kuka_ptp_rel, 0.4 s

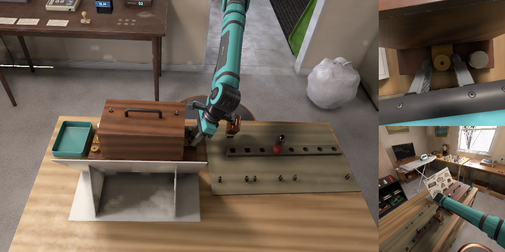R joints 14 -9 115 -27 70 -95, 537 -218 49, 0 -44 -90, -100 0 0, 37. Camera 1328 -367 954, -68 11 -72, 11 99 5

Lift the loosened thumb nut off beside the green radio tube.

PTP_REL {A1 2.15, A2 5.90, A3 -5.96, A4 6.02, A5 14.20, A6 30.07}
